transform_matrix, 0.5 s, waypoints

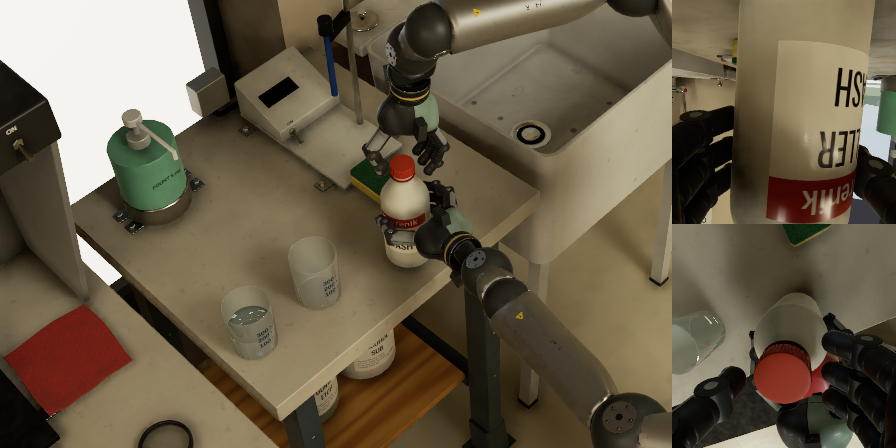R 655 -409 217, 12 -2 -99, -91 -39 -11, 52, tips 0 -36 145, 23 34 147, 0 34 147, -23 34 147. L 649 -409 108, 50 -82 -27, 85 52 0, 71, tips 0 51 145, 23 -38 147, 0 -38 147, -23 -37 147. Camera 572 833 1465, 11 -66 -74, -99 -4 -11
right matrix: 0.385 -0.915 0.124 0.655 -0.921 -0.390 -0.018 -0.409 0.065 -0.107 -0.992 0.217; gripper: 0.052; thumb: 0.000 -0.036 0.145; index: 0.023 0.034 0.147; middle: 0.000 0.034 0.147; ring: -0.023 0.034 0.147
left matrix: -0.140 0.854 0.501 0.649 0.229 0.521 -0.823 -0.409 -0.963 0.000 -0.268 0.108; gripper: 0.071; thumb: 0.000 0.051 0.145; index: 0.023 -0.038 0.147; middle: 0.000 -0.038 0.147; ring: -0.023 -0.037 0.147

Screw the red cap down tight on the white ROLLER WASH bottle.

right matrix: 0.959 -0.245 0.141 0.654 -0.242 -0.969 -0.038 -0.409 0.146 0.002 -0.989 0.215; middle: 0.000 0.034 0.146; ring: -0.023 0.035 0.146
left matrix: -0.135 0.854 0.502 0.649 0.227 0.520 -0.823 -0.409 -0.964 0.003 -0.265 0.108; gripper: 0.056; thumb: 0.000 0.020 0.141; index: 0.023 -0.020 0.144; middle: 0.000 -0.019 0.144; ring: -0.023 -0.019 0.144
